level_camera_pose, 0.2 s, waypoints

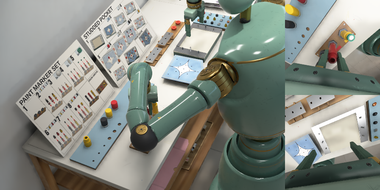R 112 1236 1710, 0 100 0, 58 0 81, 110. L -130 1259 1201, 0 100 0, 100 0 2, 28. Base. Camera 1379, -8 69 72, 99 11 0
R528809677500600500558500581110 L468815550500600500600500502028 B500500500

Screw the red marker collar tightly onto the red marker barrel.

R528809678 L468815550500600500591500459023
